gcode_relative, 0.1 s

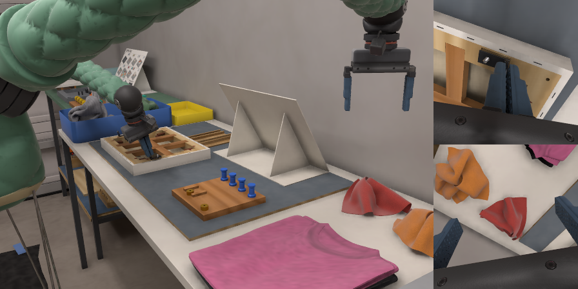R 734 -624 322, 0 0 -100, -63 78 0, 110. L 586 121 76, 29 4 -95, -95 15 -28, 3. Base. Camera -106 -1094 530, 60 74 -30, 76 -64 -4

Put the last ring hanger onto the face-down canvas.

T2 G91 G1 X0.4 Y-0.7 Z-1.0 A0.8 B1.8 C-0.1 S0.0
